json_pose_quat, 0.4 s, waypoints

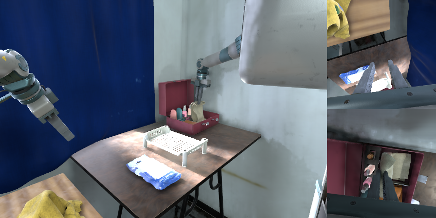R 513 -809 141, 10 -3 -99, -96 26 -10, 8. L 643 90 211, 9 -54 -84, 93 -25 26, 39. Base. Camera 70 454 461, 47 -84 -27, -87 -49 1
{"right": {"position": [0.513, -0.809, 0.141], "rotation": [0.030, -0.606, 0.793, -0.042], "gripper": 0.008}, "left": {"position": [0.643, 0.090, 0.211], "rotation": [0.255, 0.781, 0.555, -0.125], "gripper": 0.039}, "base": [0.000, 0.000, 0.000]}

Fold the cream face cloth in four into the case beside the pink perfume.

{"right": {"position": [0.504, -0.807, 0.136], "rotation": [0.056, -0.609, 0.789, -0.068], "gripper": 0.005}, "left": {"rotation": [0.256, 0.781, 0.555, -0.125]}}
